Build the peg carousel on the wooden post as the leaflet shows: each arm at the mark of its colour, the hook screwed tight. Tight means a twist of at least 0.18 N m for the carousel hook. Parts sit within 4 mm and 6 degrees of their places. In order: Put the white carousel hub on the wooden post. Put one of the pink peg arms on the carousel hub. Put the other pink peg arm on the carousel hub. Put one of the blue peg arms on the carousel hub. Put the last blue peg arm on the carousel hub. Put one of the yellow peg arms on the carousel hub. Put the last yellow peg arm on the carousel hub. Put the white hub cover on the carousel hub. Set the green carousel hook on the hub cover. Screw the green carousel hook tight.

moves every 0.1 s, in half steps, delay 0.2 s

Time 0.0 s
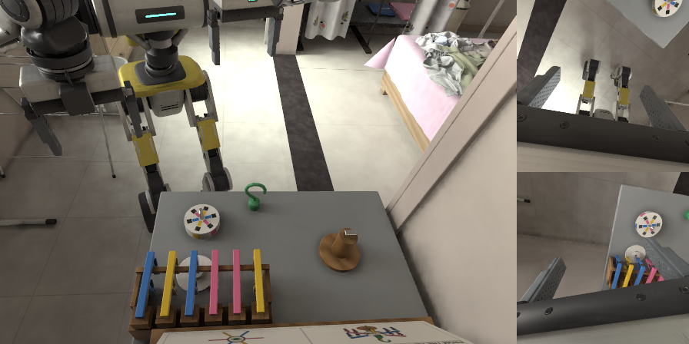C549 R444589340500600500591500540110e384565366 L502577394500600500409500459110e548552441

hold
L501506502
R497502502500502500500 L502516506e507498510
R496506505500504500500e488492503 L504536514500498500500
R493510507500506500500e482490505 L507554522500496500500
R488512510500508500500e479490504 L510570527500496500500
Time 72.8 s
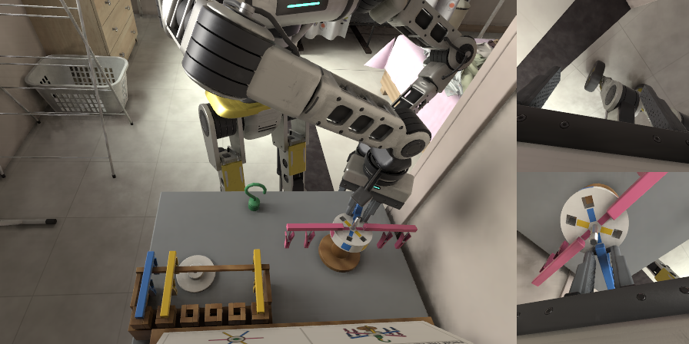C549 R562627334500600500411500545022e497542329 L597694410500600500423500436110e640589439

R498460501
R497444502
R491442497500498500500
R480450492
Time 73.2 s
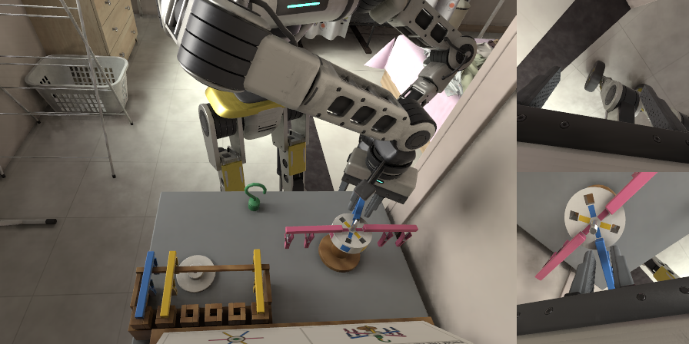C549 R562622334500600500411500545022e496540329 L597694410500600500423500436110e640589439

R462466482500494500500
R446482473500492500500
R436494468501492502500
R431500469501490502500
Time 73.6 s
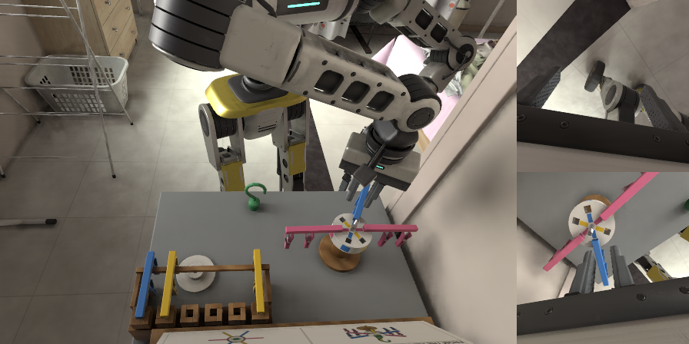C549 R556612332501600499409501542022e489534329 L597694410500600500423500436110e640589439

R427504469500490500500
R427506469500490500500
R427504466500490500500
R427504466501492502500
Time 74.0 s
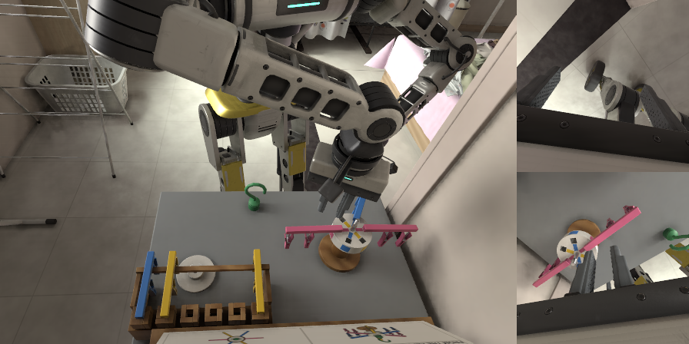C549 R543612326500600500407500537022e474534327 L597694410500600500423500436110e640589439

R427502466501492502500e436500509
R430502467500490500500
R431504469500490500500
R431506469500490500500
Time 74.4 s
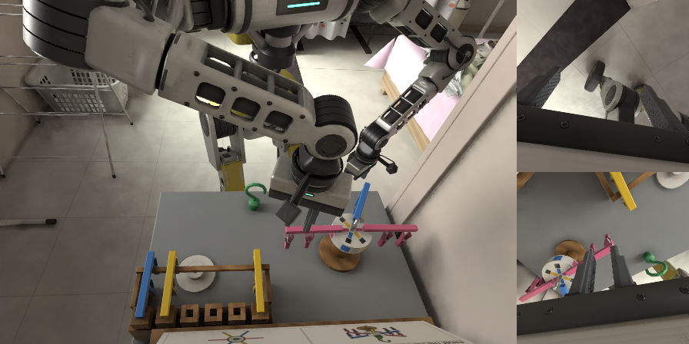C549 R525613318500600500404500529022e459535328 L597694410500600500423500436110e640588439

R430502467500490500500
R429500465498490501500
R429500468498490501500
R428502471500492500500
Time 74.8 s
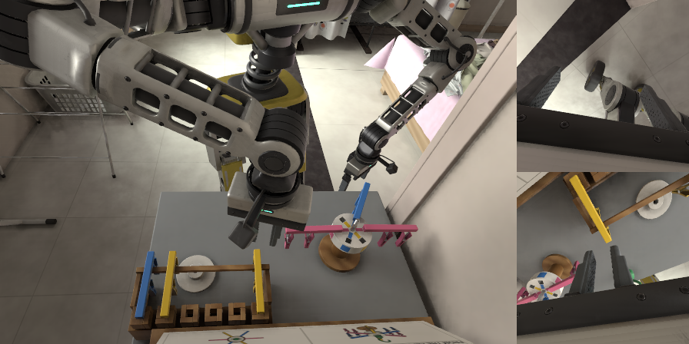C549 R510614311501600500402501522022e446537331 L597694410500600500423500436110e639588439

R427502469500492500500
R427504469501490502500
R429504468501490502500
R429504468500490500500
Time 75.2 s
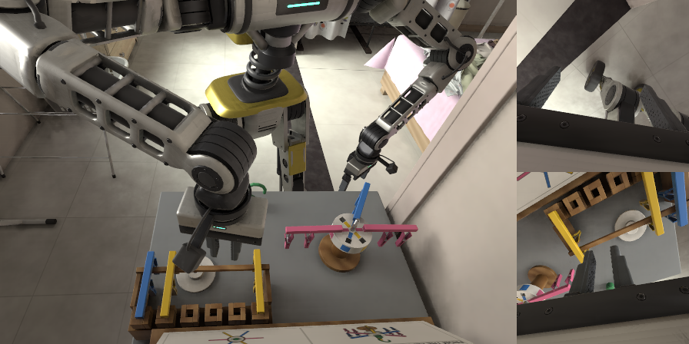C549 R494614304501600500401501515022e434540336 L597694410500600500423500436110e639588439

R426502465498490501500
R426502465498490501500
R432506466500490500500
R439516469500490500500
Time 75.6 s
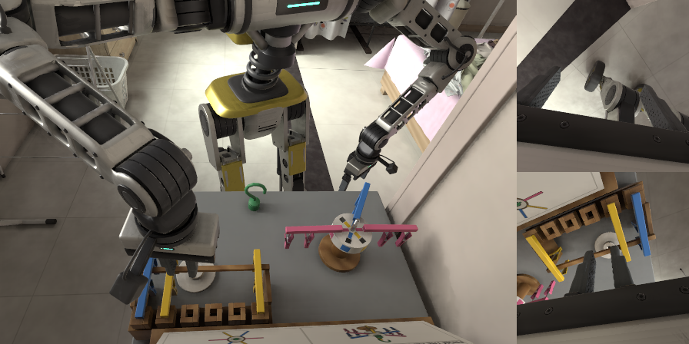C549 R479615297500600500400500507022e425544342 L597694410500600500423500436110e639588439

R450534471500490500500
R463548477498490501500
R476556482498492501500
R486556490500494500500
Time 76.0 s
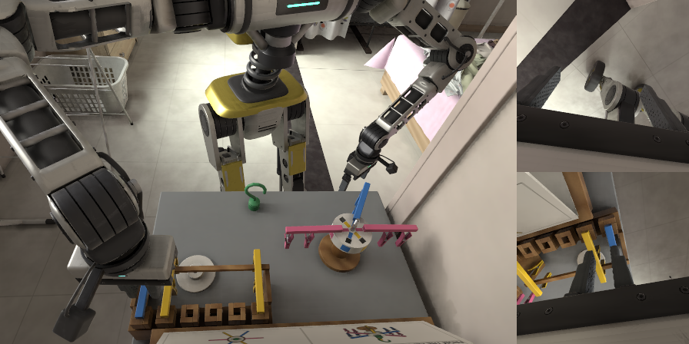C549 R467618291501600500400501501022e422547344 L597694410500600500423500436110e639588439

R494542494500496500500
R499526498
R500512500
hold
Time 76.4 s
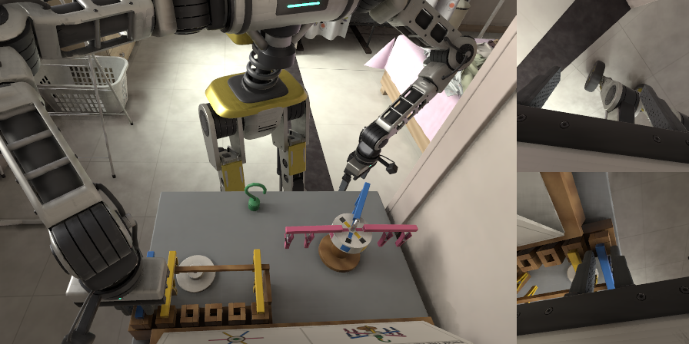C549 R464630288501600500400501496022e423550343 L597694410500600500423500436110e639588439

hold
R500502500500500500478
hold
hold
hold
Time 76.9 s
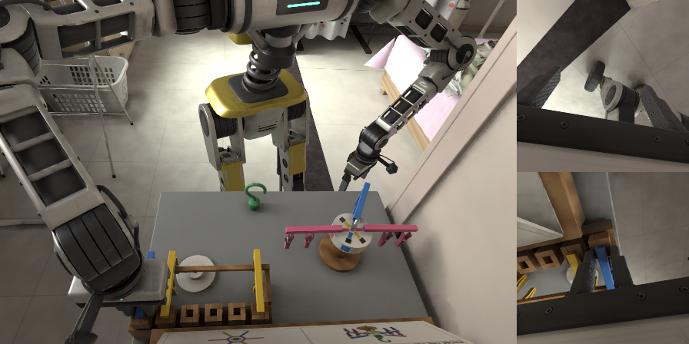C549 R464631288500600500400500496011e423550343 L597694410500600500423500436110e639588439

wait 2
R498494501
R499484503
R501466502
R501450502
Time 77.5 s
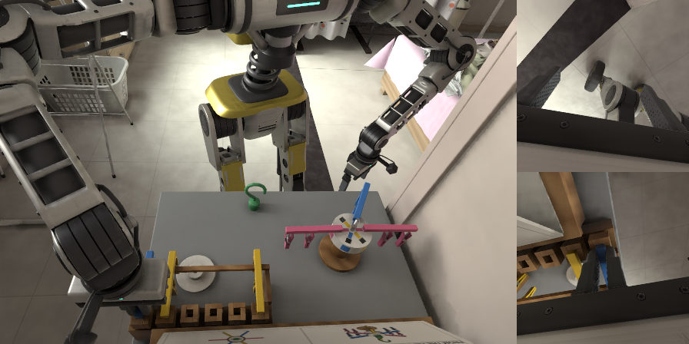C549 R464630289500600500400500495011e423550343 L597694410500600500423500436110e639589439

R500434500
R500424500
R506426501500496500500
R511436502501492502500
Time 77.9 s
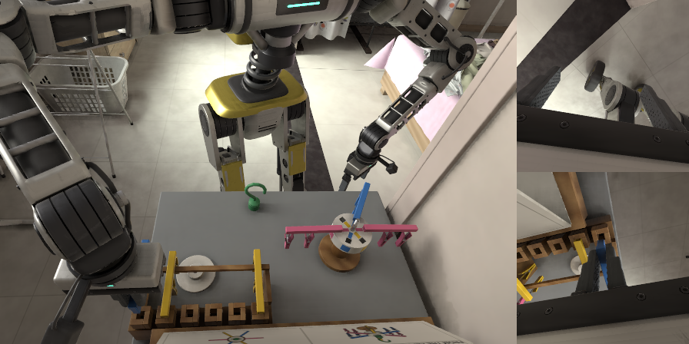C549 R464618289501600500400501496011e421549345 L597694410500600500423500436110e639588439

R522454505501484502500
R532470508500476500500
R538484511500468500500
R543494515502464499500
